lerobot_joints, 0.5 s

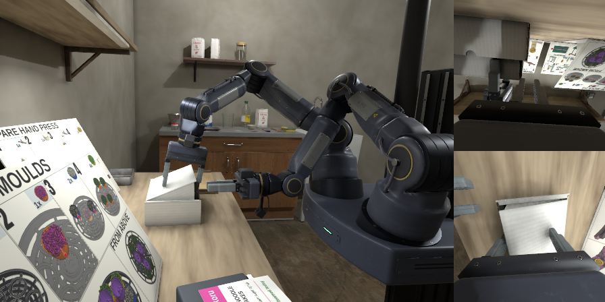R joints 15 48 40 90 -60 60 -47, 548 -134 96, 18 2 -98, 98 7 18, 83. L joints -88 86 -37 115 -106 56 6, 462 -58 113, 100 6 -2, -6 100 0, 18. Torso joints 490. Base. Camera 515 718 346, -11 -98 -17, -99 11 3
{"right_j1.pos": 15.2, "right_j2.pos": 47.8, "right_j3.pos": 40.0, "right_j4.pos": 90.4, "right_j5.pos": -60.0, "right_j6.pos": 60.4, "right_j7.pos": -46.5, "right_grip.pos": 76, "left_j1.pos": -88.1, "left_j2.pos": 85.9, "left_j3.pos": -37.5, "left_j4.pos": 115.3, "left_j5.pos": -105.9, "left_j6.pos": 56.0, "left_j7.pos": 5.6, "left_grip.pos": 17, "t1.pos": 489.9, "forward.pos": 0.0, "left.pos": 0.0, "turn_left.pos": 0.0}

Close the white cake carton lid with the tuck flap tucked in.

{"right_j1.pos": 14.5, "right_j2.pos": 49.4, "right_j3.pos": 39.8, "right_j4.pos": 88.1, "right_j5.pos": -57.7, "right_j6.pos": 64.2, "right_j7.pos": -48.4, "right_grip.pos": 88, "left_j1.pos": -88.1, "left_j2.pos": 85.8, "left_j3.pos": -37.5, "left_j4.pos": 115.3, "left_j5.pos": -105.9, "left_j6.pos": 56.0, "left_j7.pos": 5.6, "left_grip.pos": 17, "t1.pos": 489.7, "forward.pos": 0.0, "left.pos": 0.0, "turn_left.pos": 0.0}
